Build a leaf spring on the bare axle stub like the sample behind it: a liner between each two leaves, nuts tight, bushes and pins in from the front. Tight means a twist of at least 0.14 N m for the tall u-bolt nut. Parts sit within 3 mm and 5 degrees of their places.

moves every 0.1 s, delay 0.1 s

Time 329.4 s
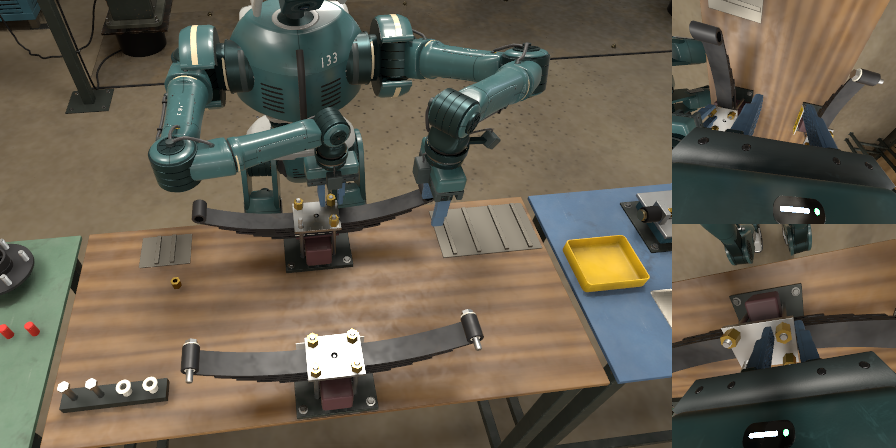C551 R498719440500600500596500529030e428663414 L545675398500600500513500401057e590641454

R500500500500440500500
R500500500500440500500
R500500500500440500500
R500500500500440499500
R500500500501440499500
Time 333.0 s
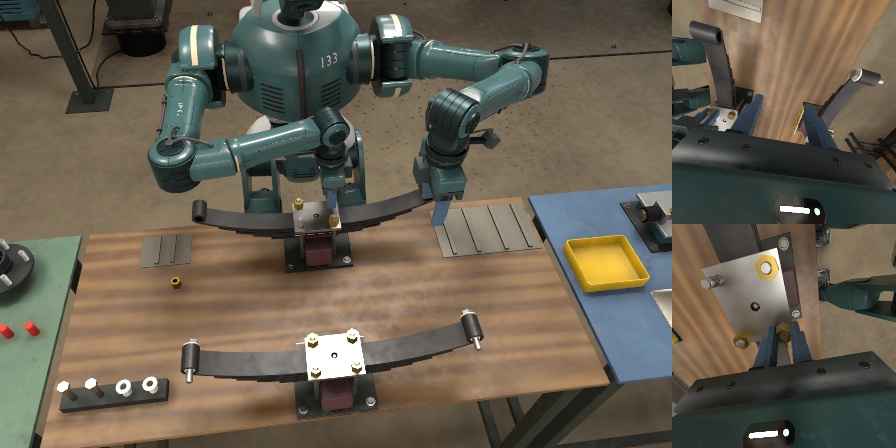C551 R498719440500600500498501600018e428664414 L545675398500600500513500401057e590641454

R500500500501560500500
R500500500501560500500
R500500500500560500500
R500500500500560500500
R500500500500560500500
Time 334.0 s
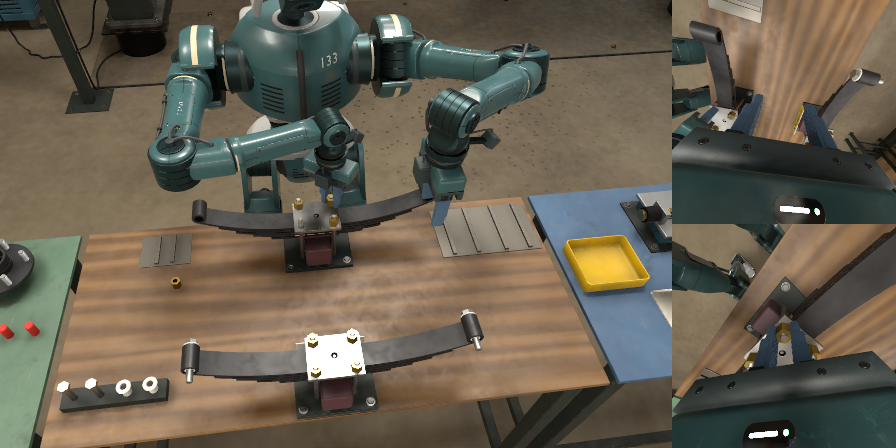C551 R498719440500600500583500444018e428663414 L545675398500600500513500401057e590641454

R500500500500514500514
R500500500500503500512
R500500500500500500500
hold
R500500500500496500500
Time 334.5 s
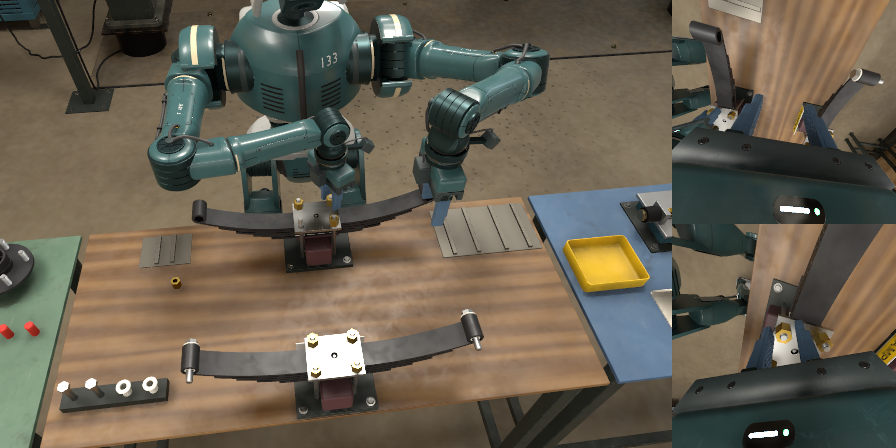C551 R498719440500600500560500420030e428663414 L545675398500600500513500401057e590641454

R500500500500476500500
R500499500500453500500
R500499500500442500500
R500500500500440500500
R500500500500440500500
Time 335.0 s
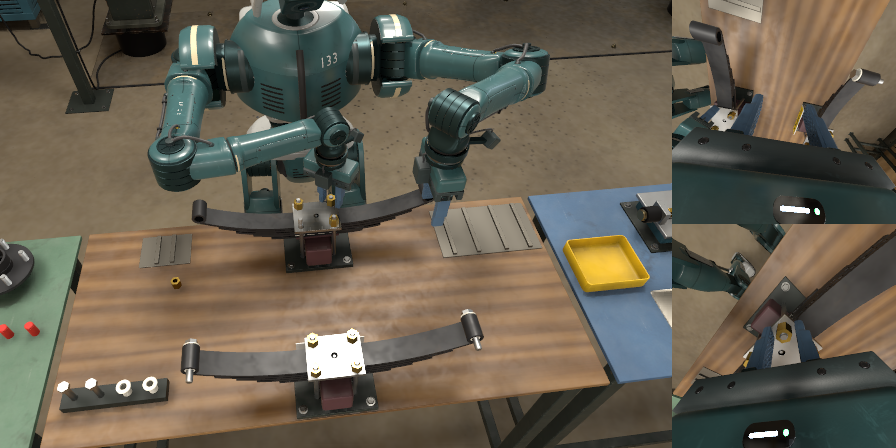C551 R498719440500600500593500464030e428663414 L545675398500600500513500401057e590641454

R500500500500440500500
R500500500500440500500
R500500500500440500500
R500499500500440500500
R500500500500439500500
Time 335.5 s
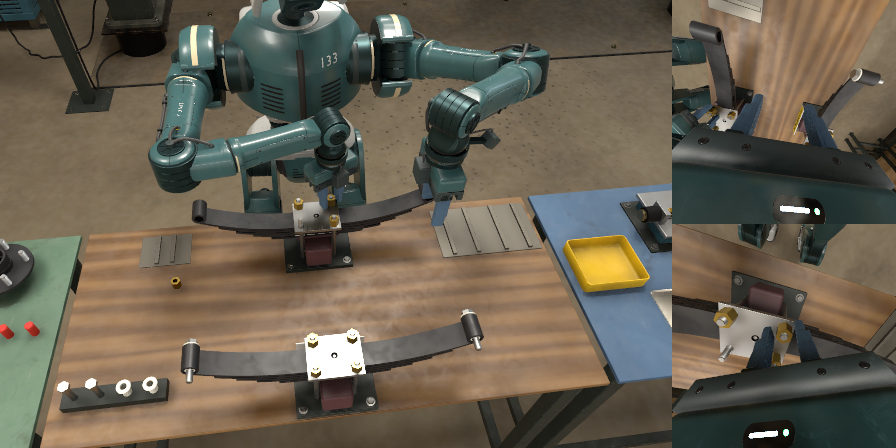C551 R498719440500600500575500566030e428664414 L545675398500600500513500401057e590641454

R500500500500439500500
R500500500500440500500
R500500500500440499500
R500500500501440500500
R500500500500440500500
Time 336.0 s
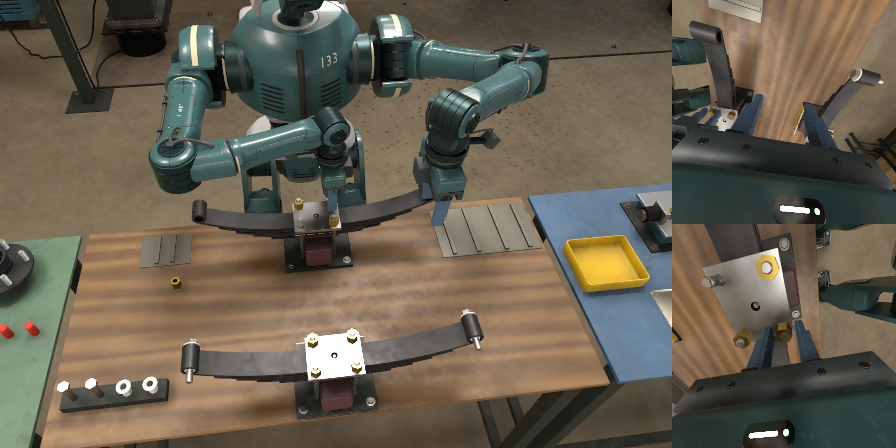C551 R498719440500600499476501597030e428664414 L545675398500600500513500401057e590641454

R500500500500440500500
R500500500500440500500
R500500500500440500500
R500500500500440500500
R500500500500440500500
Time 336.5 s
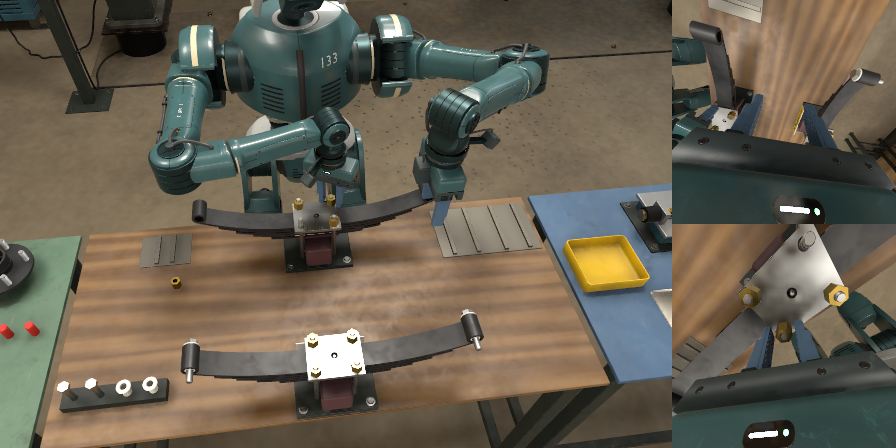C551 R498719440500600500403500523030e428665414 L545675398500600500513500401057e590641454

R500500500500440500500
R500500500500440500500
R500500500500440500500
R500500500500443500470
R500500500500464500500
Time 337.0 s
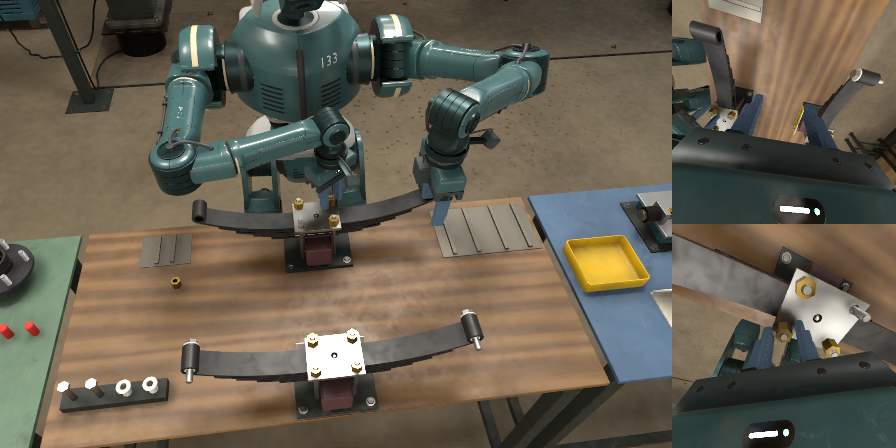C551 R498719440500600500434500425030e428665414 L545675398500600500513500401057e590641454

R500500500500486500500
hold
hold
hold
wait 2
R500500500500524500500
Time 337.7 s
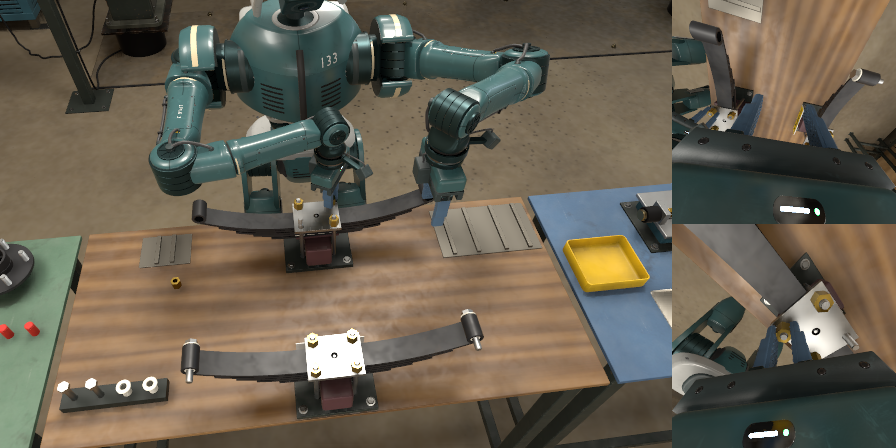C551 R498719440500600500462500408018e428666414 L545675398500600500513500401057e590641454

R500500500500549500500
R500500500500560500500
R500500500500560500500
R500500500500560500500e499496500
R500500500500560500500
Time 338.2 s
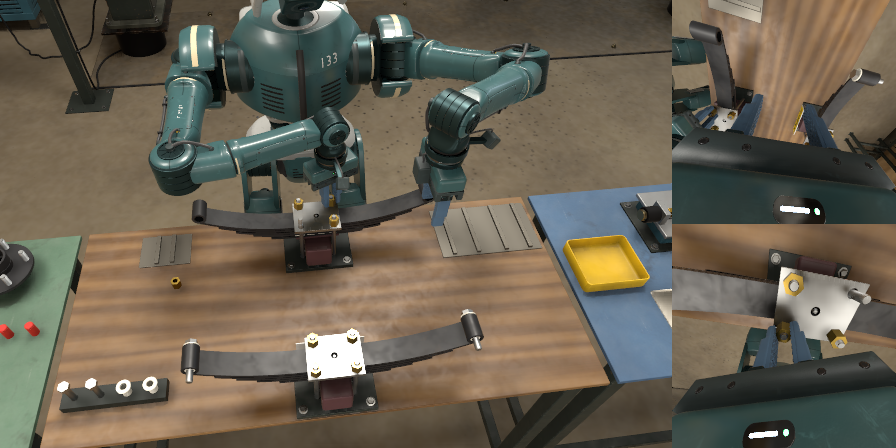C551 R498719440500600500408500461018e428665414 L545675398500600500513500401057e590641454

R500500500500560500500
R500500500500560500500
R500500500500560500500
R500500500500560500500
R500500500500560500500
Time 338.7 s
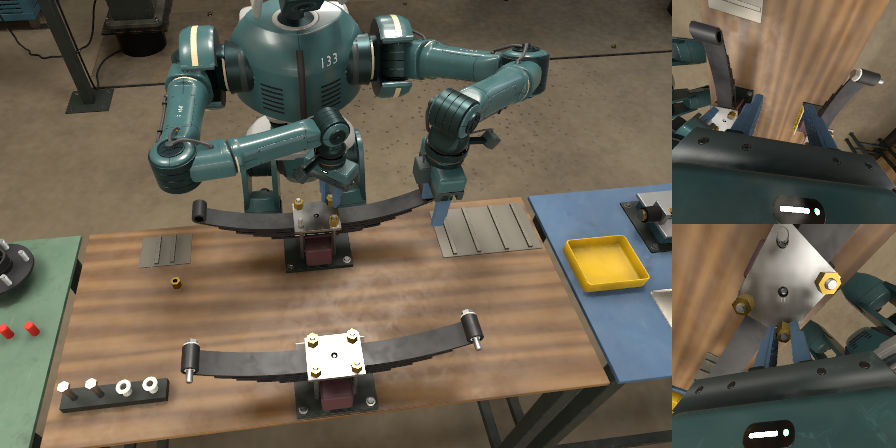C551 R498719440500600500422500563018e428664414 L545675398500600500513500401057e590641454

R500500500500560500500
R500500500500561500500
R500500500500561500500
R500500500500560500500
R500500500500560500500
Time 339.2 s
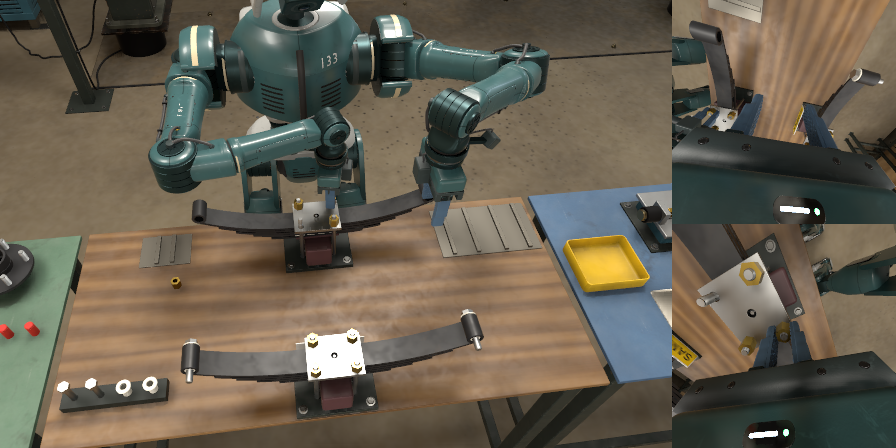C551 R498719440500600499521501598018e428664414 L545675398500600500513500401057e590641454

R500500500500560500500
R500500500500560500500
R500500500500560500500
R500500500500560500500
R500500500500560500500
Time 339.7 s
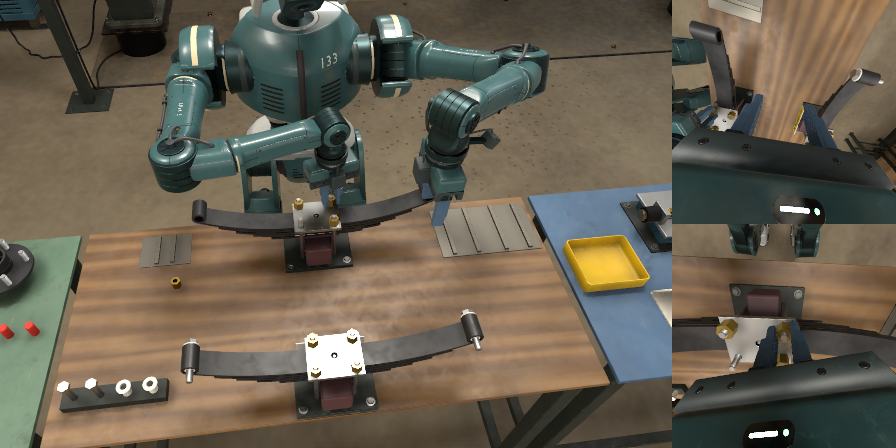C551 R498719440500600500596500528018e428663414 L545675398500600500513500401057e590641454

R500500500500560500500
R500500500500561500500
R500500500500557500500
R500500500500536500500
R500500500500514500515
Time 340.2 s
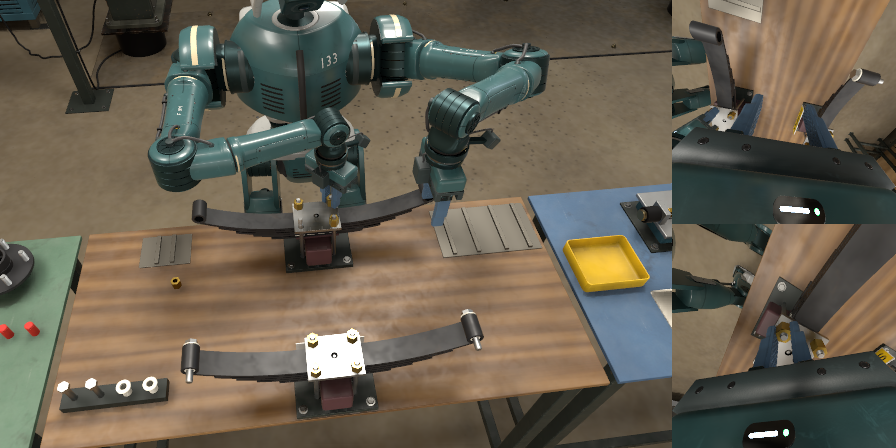C551 R498719440500600500570500428018e428663414 L545675398500600500513500401057e590641454

R500500500500502500512
hold
hold
R500500500500496500500
R500500500500476500500
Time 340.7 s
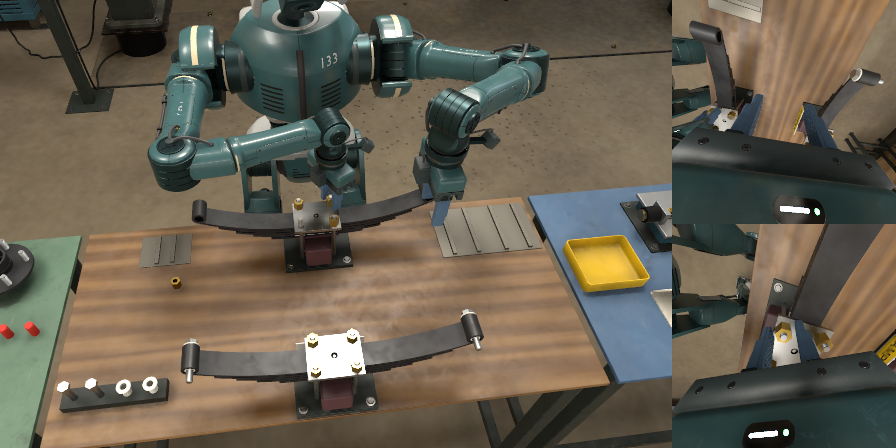C551 R498719440500600500561500421030e428663414 L545675398500600500513500401057e590641454

R500499500500454500500
R500499500500442500500
R500500500500440500500
R500500500500440500500
R500500500500440500500
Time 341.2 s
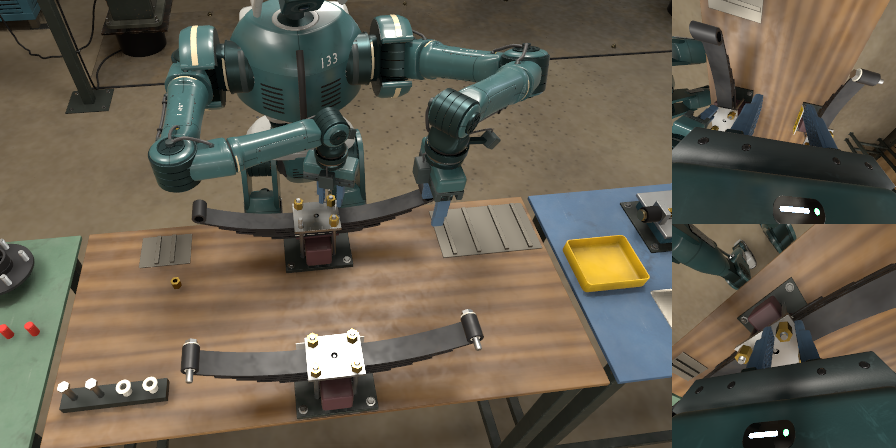C551 R498719440500600500599500485030e428663414 L545675398500600500513500401057e590641454

R500500500500440500500
R500500500500440500500
R500500500500440499500
R500500500500440499500
R500500500500440500500
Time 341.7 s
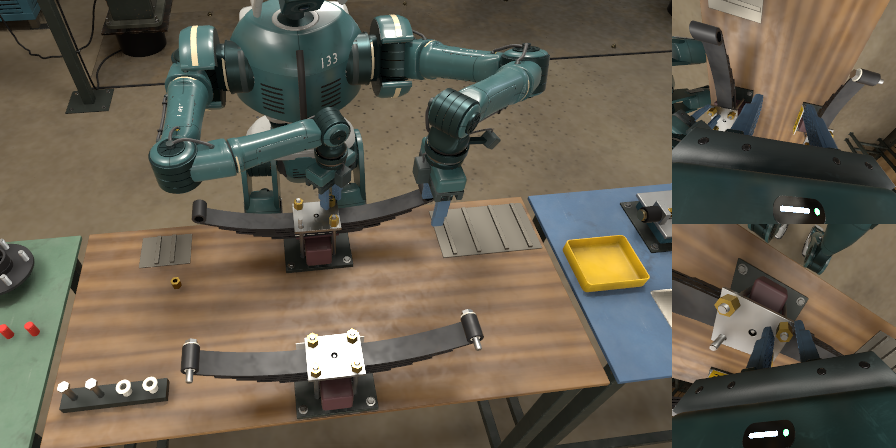C551 R498719440500600500559500581030e428664414 L545675398500600500513500401057e590641454

R500500500500439500500
R501500500500439500500
R500500500500440500500
R500500500500440500500
R500500500500440500500
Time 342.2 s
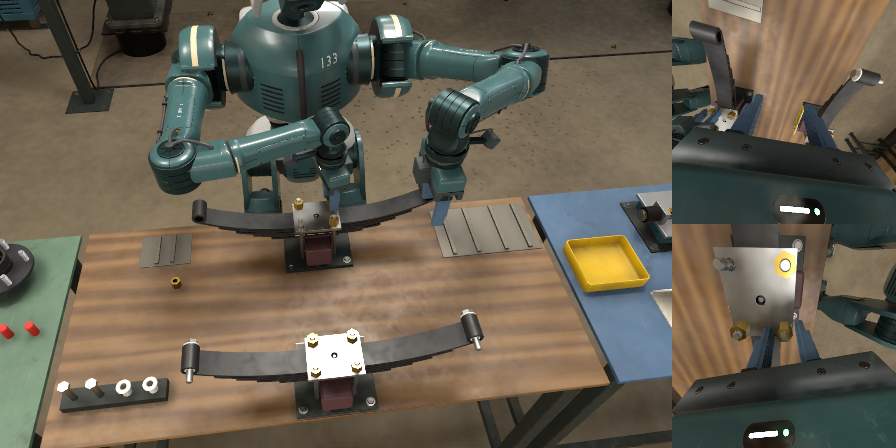C551 R498719440500600500455500589030e428665414 L545675398500600500513500401057e590641454

R500500500500440500500
R500500500500440500500
R500500500500440500500
R500500500500440500500
R500500500500440500500
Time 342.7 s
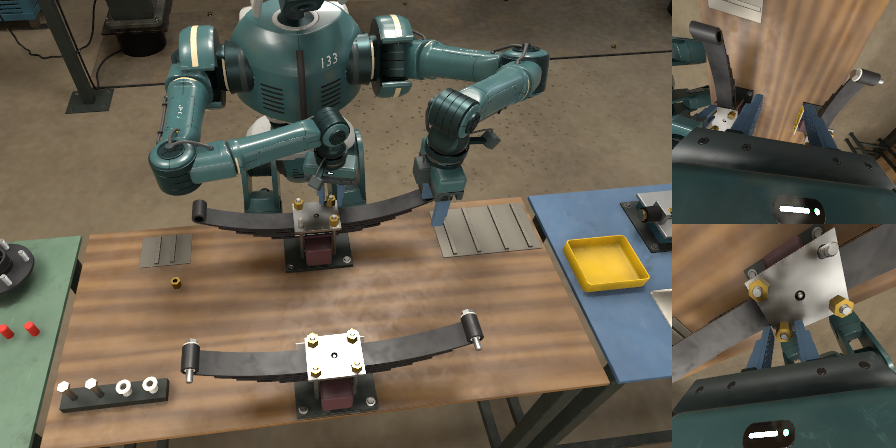C551 R498719440500600500400500502030e428665414 L545675398500600500513500401057e590641454

R500500500500440500500
R500500500500440500500
R500500500500444500470
R500500500500464500500
R500500500500486500500
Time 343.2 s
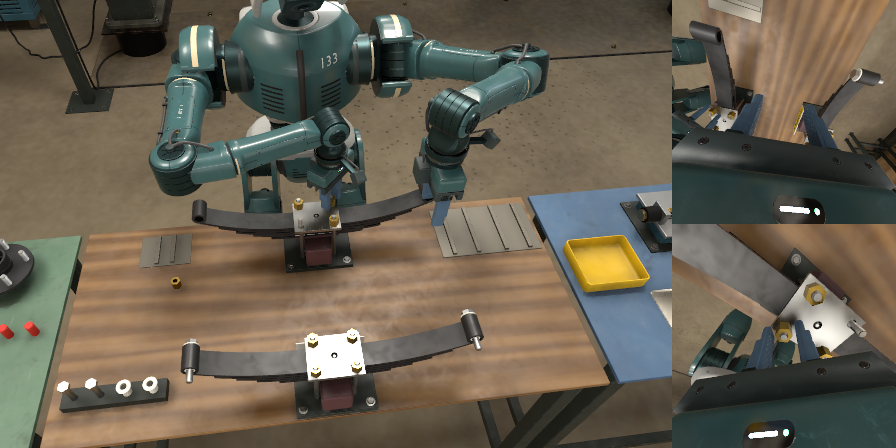C551 R498719440500600500450500413030e428666414 L545675398500600500513500401057e590641454

hold
R500500500500500500500
hold
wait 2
R500500500500524500500
R500500500500549500500e500497499
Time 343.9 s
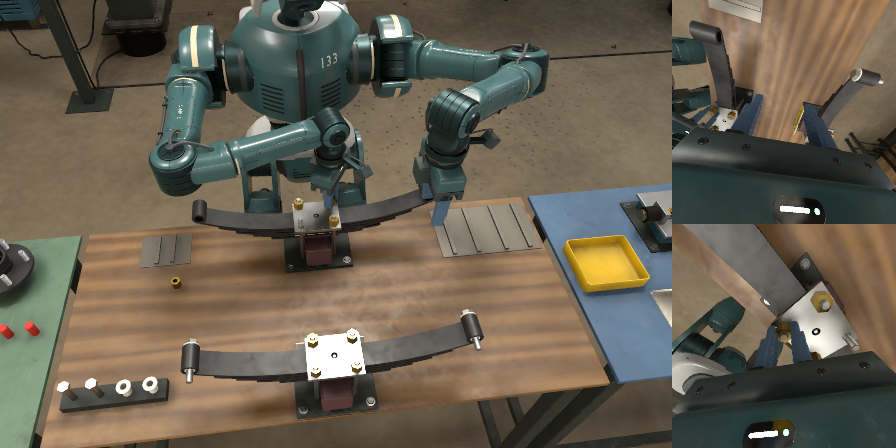C551 R498719440500600500459500409018e428666414 L545675398500600500513500401057e590641454

R500500500500559500500
R500500500500560500500
R500500500500560500500
R500500500500560500500
R500500500500560500500
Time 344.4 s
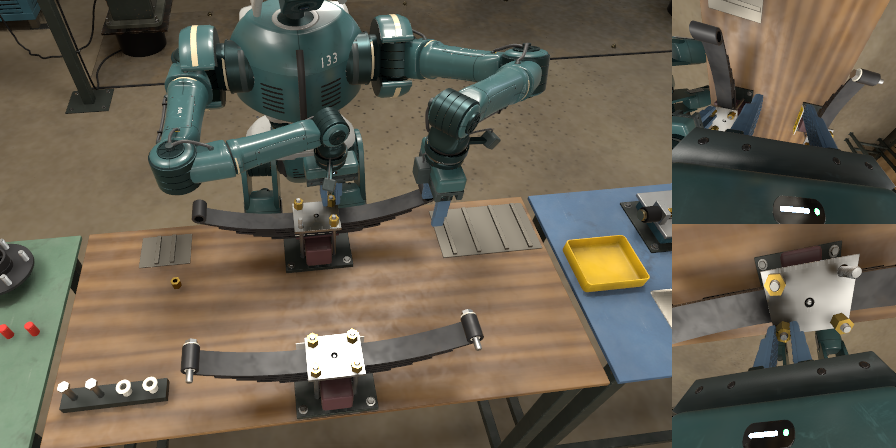C551 R498719440500600500400500492018e428665414 L545676398500600500513500401057e590641454

R500500500500561500500
R500500500500560500500
R500500500500560500500
R500500500500560500500
R500500500501560500500
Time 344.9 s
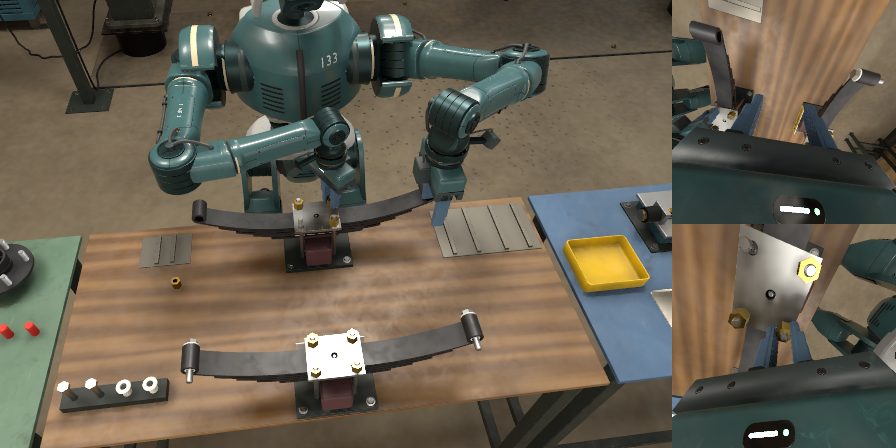C551 R498719440500600499447501585018e428665414 L545675398500600500513500401057e590641454

R500500500501560500500
R500500500500561500500
R500500500500561500500
R500500500500560500500e500497500
R500500500500560500500
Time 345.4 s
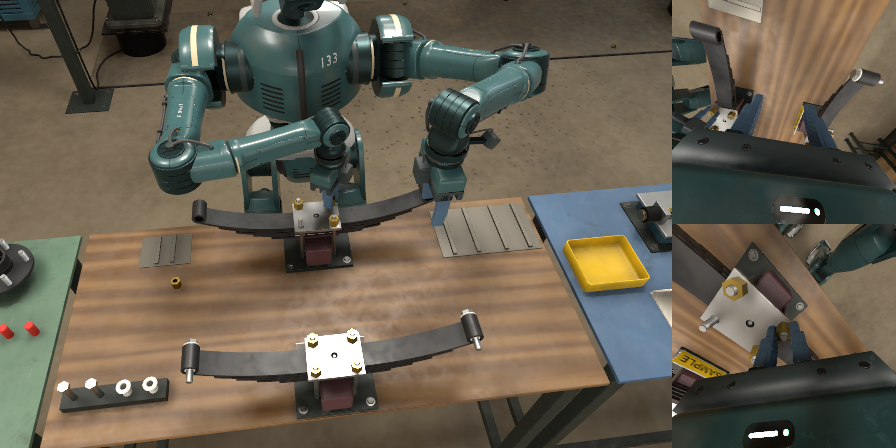C551 R498719440500600499551500586018e428665414 L545675398500600500513500401057e590641454

R500500500501560500500
R500500500501560500500
R500500500500560500500
R500500500500560500500
R500500500500560500500
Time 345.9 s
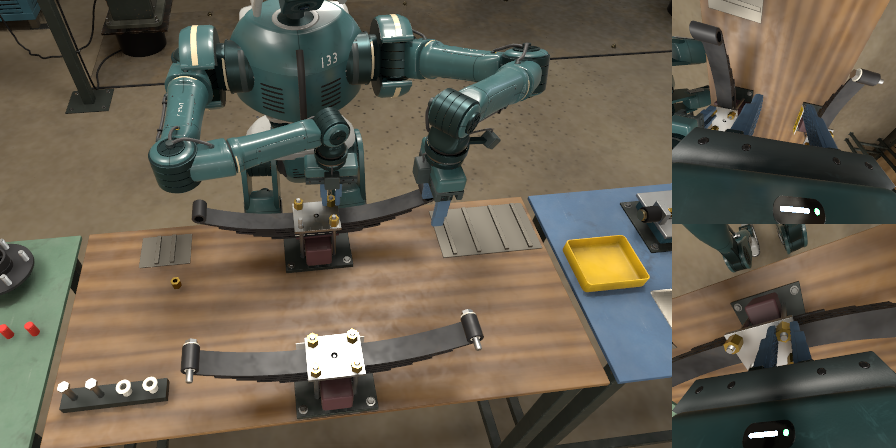C551 R498719440500600500600500495018e428664414 L545675398500600500513500401057e590641454

R500500500500560500500
R500500500500557500500
R500500500500536500500
R500500500500514500514
R500500500500503500512
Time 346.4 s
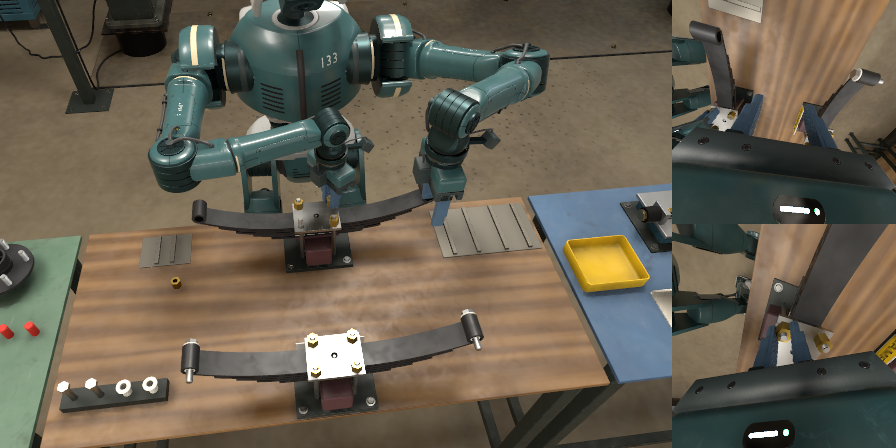C551 R498719440500600500561500421018e428664414 L545675398500600500513500401057e590641454

hold
hold
R500500500500495500500
R500500500500475500500
R500499500500454500500
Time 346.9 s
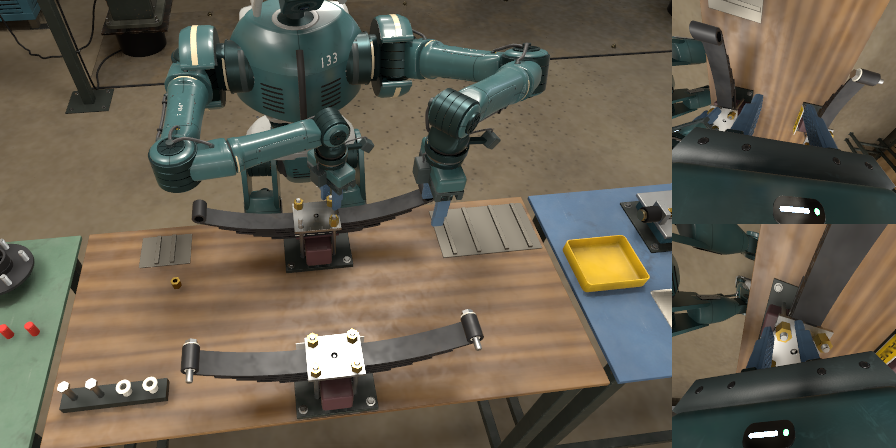C551 R498719440500600500565500424030e428664414 L545675398500600500513500401057e590641454

R500499500500443500500
R500500500500440500500
R500500500500439500500
R500500500500440500500
R500500500500440500500
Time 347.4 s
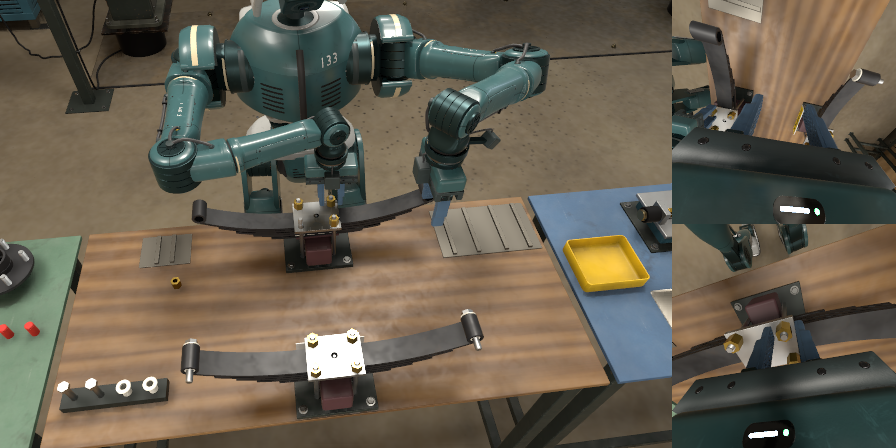C551 R498719440500600500598500518030e428664414 L545675398500600500513500401057e590641454

R500500500500440500500
R500500500500440500500
R500500500500440500500
R500500500500439500500
R500500500500439500500
